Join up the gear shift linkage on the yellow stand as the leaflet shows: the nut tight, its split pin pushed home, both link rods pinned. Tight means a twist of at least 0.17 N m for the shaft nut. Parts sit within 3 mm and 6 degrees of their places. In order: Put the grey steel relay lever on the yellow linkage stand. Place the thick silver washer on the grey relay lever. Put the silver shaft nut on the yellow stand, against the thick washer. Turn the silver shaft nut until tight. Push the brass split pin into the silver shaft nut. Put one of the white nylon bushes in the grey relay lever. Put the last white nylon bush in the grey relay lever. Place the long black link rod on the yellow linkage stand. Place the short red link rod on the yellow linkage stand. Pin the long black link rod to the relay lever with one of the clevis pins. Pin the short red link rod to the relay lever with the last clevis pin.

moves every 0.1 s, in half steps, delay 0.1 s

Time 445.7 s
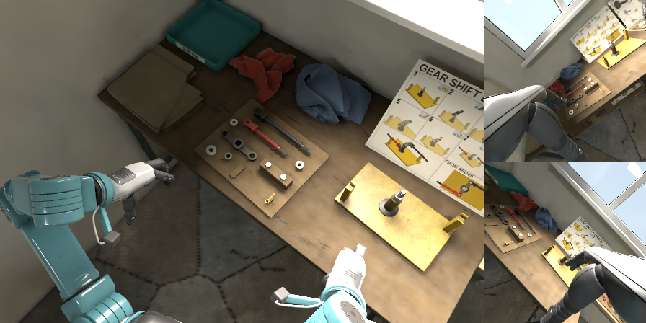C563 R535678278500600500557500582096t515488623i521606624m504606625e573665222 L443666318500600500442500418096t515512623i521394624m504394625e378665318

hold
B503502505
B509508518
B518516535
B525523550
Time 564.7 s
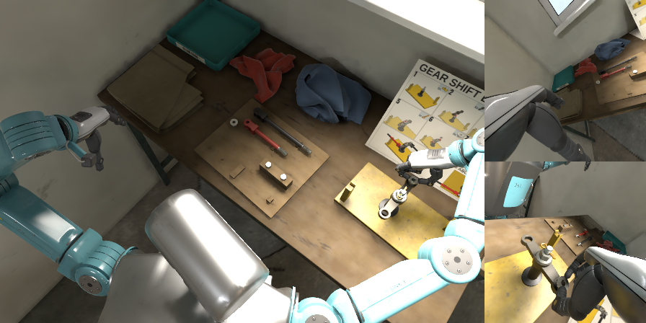C563 R603725347497599486410504543011t517529607i518563608m507545564e595690287 L417666351500600500474500403096t515512623i521394624m504394625e354664327

R501478501
R500480500
hold
hold
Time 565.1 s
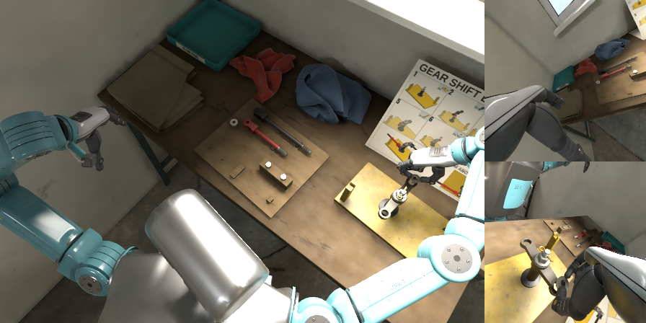C563 R603722347497599486410504543010t517529607i518563608m507545564e595689288 L417666351500600500474500403096t515512623i521394624m504394625e354664327

hold
hold
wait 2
R500500500497500495500
R499502499495500488500
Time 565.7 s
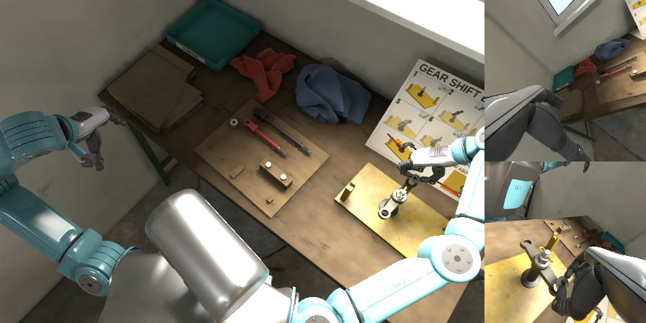C563 R604722347499599486410505543010t517529607i518563608m507545564e594688288 L417666351500600500474500403096t515512623i521394624m504394625e354664327

R497502500496500483500
R497502500498500485500
R500500500498500490500
R500500500
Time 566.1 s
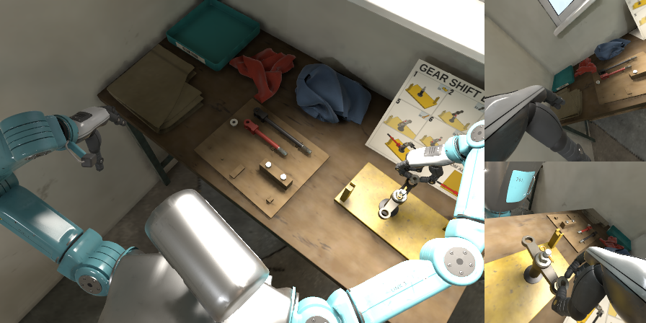C563 R604722347508598483411514543010t517529607i518563608m507545564e595688287 L417666351500600500474500403096t515512623i521394624m504394625e354664327

hold
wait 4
R500502500499500499500
R499506499496500496500
R497510500496500496500
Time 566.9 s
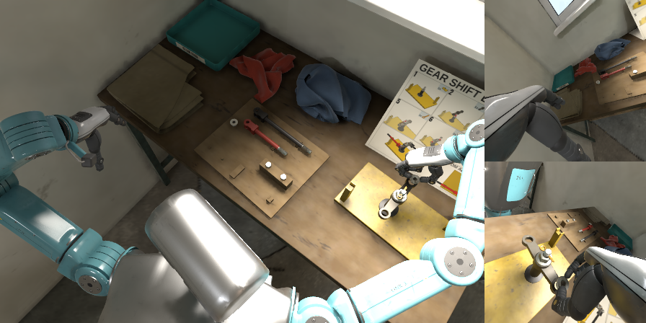C563 R604723347510598482411517543010t517529607i518563608m507545564e595688287 L417666351500600500474500403096t515512623i521394624m504394625e354664327

R497512500
R499512501
R500510500
R500510500
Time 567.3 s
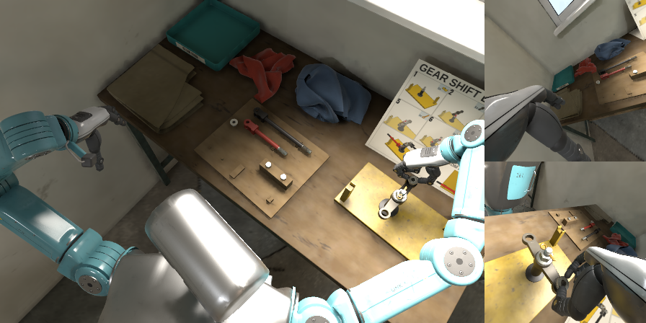C563 R603725347511598481411518543011t517528607i518563608m507545564e595688287 L417666351500600500474500403096t515512623i521394624m504394625e354664327

R499514499
R500500500
R501498499
hold
